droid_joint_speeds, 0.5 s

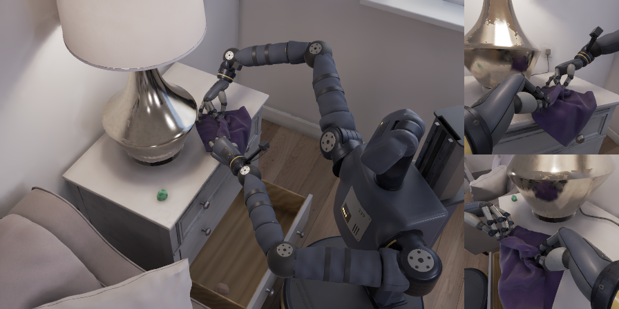R joints 27 113 -52 78 -12 68 140, 366 -563 767, -8 61 -79, 100 8 -3, 0, tips 18 44 123, 26 53 127, 5 44 123, -14 115 119, -27 59 108. L joints 85 -21 -95 73 22 -18 108, 378 -434 781, -24 -76 -60, -67 58 -46, 0, tips 14 -42 126, 25 -48 125, 6 -52 128, -13 -73 122, -22 -42 51. Torso joints 393. Camera 692 662 2007, -19 -63 -75, -96 28 1

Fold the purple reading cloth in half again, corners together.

[0.00, 0.00, 0.00, 0.00, 0.00, 0.00, 0.00, 1.00, 0.000, 0.000, 0.000, 0.000, 0.000, 0.000, 0.000, 0.000, 0.000, -0.009, 0.000, -0.004, 0.000, 0.000, 0.000, 0.00, 0.00, 0.00, 0.00, 0.00, 0.00, 0.00, 1.00, 0.000, 0.000, 0.000, 0.000, 0.000, 0.000, 0.000, 0.000, 0.000, 0.000, 0.000, 0.000, 0.000, 0.000, 0.000, 0.000]
